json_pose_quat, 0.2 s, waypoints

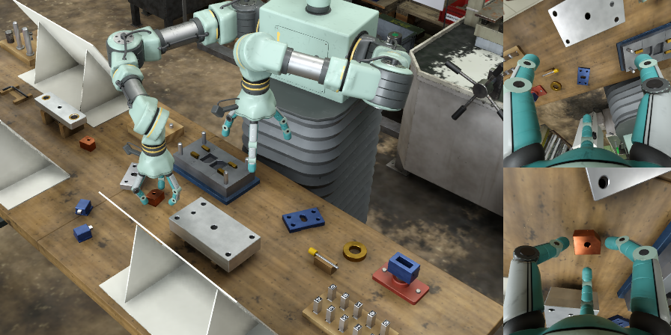R 532 -154 30, 0 0 -100, -90 45 0, 62, tips 0 -39 147, 34 20 147, -34 20 147. L 478 111 280, 0 0 -100, 0 -100 0, 142, tips 0 82 147, 71 -41 147, -71 -41 147. Camera 1532 830 1243, -64 -44 -63, -57 82 1
{"right": {"position": [0.532, -0.154, 0.030], "rotation": [0.002, 0.526, -0.850, -0.001], "gripper": 0.062, "thumb": [0.000, -0.039, 0.147], "index": [0.034, 0.020, 0.147], "middle": [-0.034, 0.020, 0.147]}, "left": {"position": [0.478, 0.111, 0.280], "rotation": [0.000, -1.000, -0.001, 0.001], "gripper": 0.142, "thumb": [0.000, 0.082, 0.147], "index": [0.071, -0.041, 0.147], "middle": [-0.071, -0.041, 0.147]}}

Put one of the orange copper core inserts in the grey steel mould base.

{"right": {"position": [0.532, -0.155, 0.022], "rotation": [0.000, 0.526, -0.850, 0.000]}, "left": {"rotation": [0.000, -1.000, -0.001, 0.000]}}
